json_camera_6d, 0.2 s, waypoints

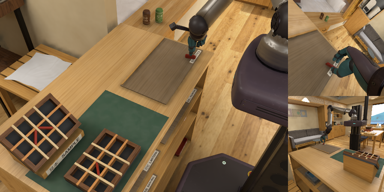R 221 -210 1247, 0 69 73, 24 -70 67, 21, tips 15 29 124, 24 65 125, 6 65 126, -10 40 66, -21 39 59. Base. Camera 810, 0 -69 -73
{"arm": {"position": [0.221, -0.210, 1.247], "rotation": [-0.971, -0.178, 0.163, 0.241, -0.703, 0.669], "gripper": 0.021, "thumb": [0.015, 0.029, 0.124], "index": [0.024, 0.065, 0.125], "middle": [0.006, 0.065, 0.126], "ring": [-0.010, 0.040, 0.066], "little": [-0.021, 0.039, 0.059]}, "base": [0.000, 0.000, 0.000]}

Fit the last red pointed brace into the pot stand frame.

{"arm": {"position": [0.221, -0.209, 1.248], "rotation": [-0.969, -0.179, 0.170, 0.247, -0.708, 0.662], "gripper": 0.021, "thumb": [0.015, 0.029, 0.124], "index": [0.024, 0.065, 0.125], "middle": [0.006, 0.065, 0.126], "ring": [-0.010, 0.040, 0.066], "little": [-0.021, 0.039, 0.060]}, "base": [0.000, 0.000, 0.000]}
